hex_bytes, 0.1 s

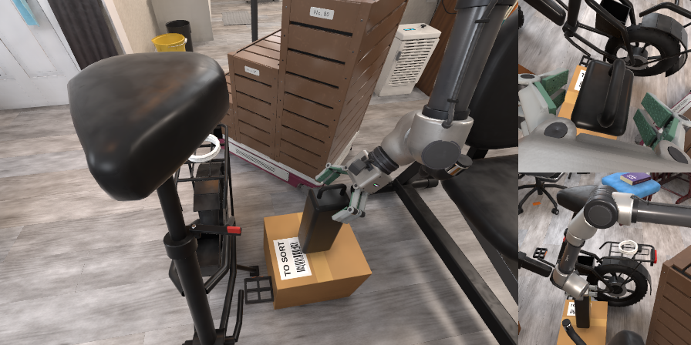R 176 497 351, -60 80 -10, -16 0 99, 112. Camera 1010, -1 74 67, 100 1 0

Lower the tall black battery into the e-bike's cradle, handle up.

7F9800821800800800000
